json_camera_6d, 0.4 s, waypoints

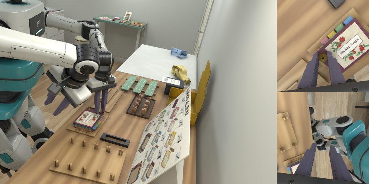R -278 48 688, -58 50 64, -64 -77 2, 34. L -182 83 999, -15 87 47, -75 21 -63, 22. Base. Camera 620, 14 -87 -47
{"right": {"position": [-0.278, 0.048, 0.688], "rotation": [-0.503, 0.402, -0.765, -0.642, -0.767, 0.019], "gripper": 0.034}, "left": {"position": [-0.182, 0.083, 0.999], "rotation": [0.648, 0.444, -0.618, -0.747, 0.215, -0.629], "gripper": 0.022}, "base": [0.000, 0.000, 0.000]}

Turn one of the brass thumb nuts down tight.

{"right": {"position": [-0.278, 0.048, 0.688], "rotation": [-0.503, 0.402, -0.765, -0.642, -0.766, 0.019], "gripper": 0.034}, "left": {"position": [-0.182, 0.084, 1.000], "rotation": [-0.227, 0.435, -0.871, -0.963, -0.233, 0.134], "gripper": 0.013}, "base": [0.000, 0.000, 0.000]}
